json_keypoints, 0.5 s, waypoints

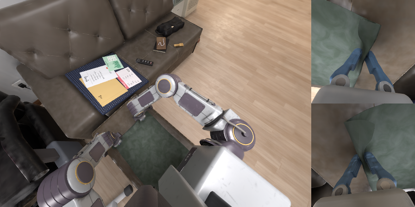R 392 -99 65, -1 0 -100, -100 0 1, 5. L 392 106 65, -1 0 -100, 100 0 -1, 5. Base. Camera 198 -41 794, 24 -27 -93, -74 -68 0
{"right": {"points": [393.1, -99.6, 185.2, 404.7, -99.3, 65.1, 379.4, -99.3, 65.3]}, "left": {"points": [392.3, 106.4, 185.1, 404.2, 106.4, 65.1, 379.0, 106.3, 65.2]}, "base": [0.0, 0.0, 0.000]}

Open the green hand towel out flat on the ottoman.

{"right": {"points": [411.1, -99.0, 150.0, 428.9, -99.5, 29.9, 392.6, -99.5, 30.0]}, "left": {"points": [410.9, 106.4, 149.6, 428.4, 106.4, 29.5, 392.1, 106.3, 29.7]}, "base": [-0.1, 0.0, 0.000]}
